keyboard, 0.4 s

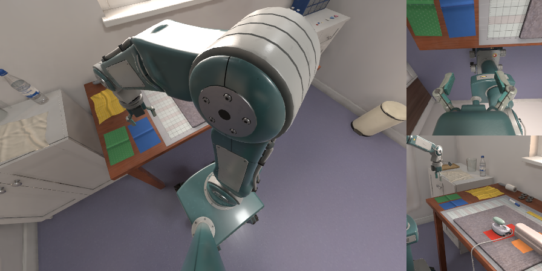R -228 428 305, 0 100 0, 84 0 54, 70. Base. Camera 665, 0 88 48, 100 0 0

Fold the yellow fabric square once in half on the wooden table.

> a3 f1 s1 B 74 1 0.0
